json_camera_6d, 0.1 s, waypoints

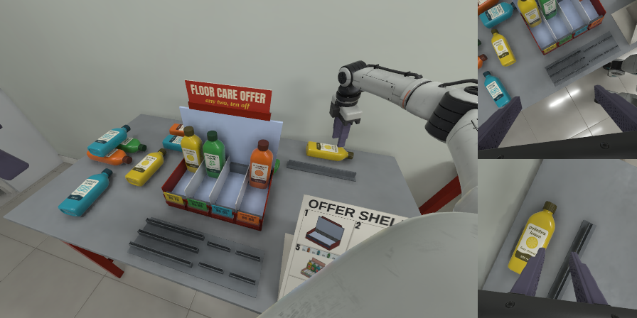R 392 -77 735, 22 67 71, 1 72 -69, 42. L -321 -20 245, 16 56 81, 80 42 -44, 128. Base. Head -30 43. Camera 591, 0 -73 -68
{"right": {"position": [0.392, -0.077, 0.735], "rotation": [0.976, -0.159, -0.147, 0.013, 0.721, -0.693], "gripper": 0.042}, "left": {"position": [-0.321, -0.020, 0.245], "rotation": [0.586, -0.714, 0.383, 0.795, 0.416, -0.442], "gripper": 0.128}, "base": [0.000, 0.000, 0.000], "head": [-0.524, 0.752]}

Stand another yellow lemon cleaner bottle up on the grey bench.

{"right": {"position": [0.438, -0.057, 0.767], "rotation": [0.980, -0.001, -0.197, -0.110, 0.828, -0.549], "gripper": 0.042}, "left": {"position": [-0.320, -0.020, 0.245], "rotation": [0.582, -0.716, 0.387, 0.799, 0.412, -0.439], "gripper": 0.128}, "base": [0.000, 0.000, 0.000], "head": [-0.538, 0.749]}
